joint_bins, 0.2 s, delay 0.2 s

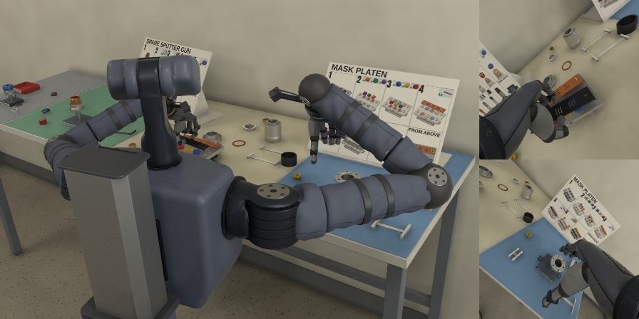R joints 86 53 -51 128 74 -108 65, 449 -204 196, 0 0 -100, 100 0 0, 96, tips 15 -12 123, 21 106 124, 4 106 125, -13 107 122, -28 104 102. L joints 68 55 -54 98 63 -75 26, 608 289 71, 0 0 -100, -98 19 0, 16, tips 17 -25 107, 17 -67 108, 6 -46 63, -10 -43 56, -22 -42 51. Torso joints 555. Base. Camera -704 -544 785, 80 40 -45, 42 -91 -5

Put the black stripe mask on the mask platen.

128 128 128 128 128 128 128 255 128 128 128 128 128 128 128 128 128 128 128 128 128 128 128 126 128 128 129 127 129 129 4 128 128 128 128 128 128 128 128 128 128 128 128 128 128 128 128 128 128 128
